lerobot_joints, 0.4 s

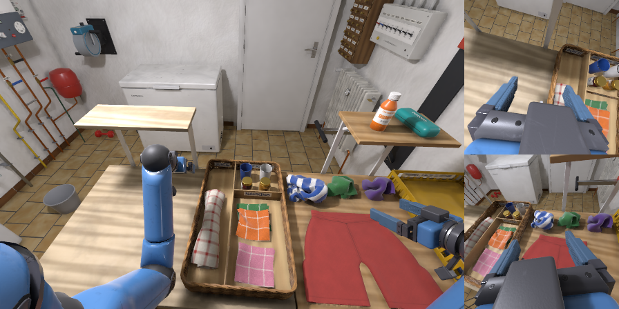R joints 39 16 131 57 -105 -32, 512 -333 287, 75 44 -50, 51 -86 0, 94. L joints 12 21 123 0 -108 0, 584 326 225, 59 13 -80, 22 -98 0, 94. Torso joints 627. Base. Head 13 41. Camera 113 18 761, 73 16 -66, 22 -98 0
{"right_j1.pos": 39.1, "right_j2.pos": 16.2, "right_j3.pos": 130.7, "right_j4.pos": 56.9, "right_j5.pos": -104.6, "right_j6.pos": -32.0, "right_grip.pos": 100, "left_j1.pos": 12.5, "left_j2.pos": 21.5, "left_j3.pos": 123.1, "left_j4.pos": 0.2, "left_j5.pos": -107.6, "left_j6.pos": 0.2, "left_grip.pos": 100, "t1.pos": 627.1, "forward.pos": 0.0, "left.pos": 0.0, "turn_left.pos": 0.0, "pan.pos": 12.6, "tilt.pos": 41.2}

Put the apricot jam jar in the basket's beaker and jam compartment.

{"right_j1.pos": 39.0, "right_j2.pos": 16.2, "right_j3.pos": 130.7, "right_j4.pos": 56.8, "right_j5.pos": -104.6, "right_j6.pos": -32.0, "right_grip.pos": 100, "left_j1.pos": 23.0, "left_j2.pos": 21.0, "left_j3.pos": 124.2, "left_j4.pos": 4.9, "left_j5.pos": -108.5, "left_j6.pos": -4.2, "left_grip.pos": 100, "t1.pos": 627.1, "forward.pos": 0.0, "left.pos": 0.2, "turn_left.pos": 0.0, "pan.pos": 12.6, "tilt.pos": 41.2}
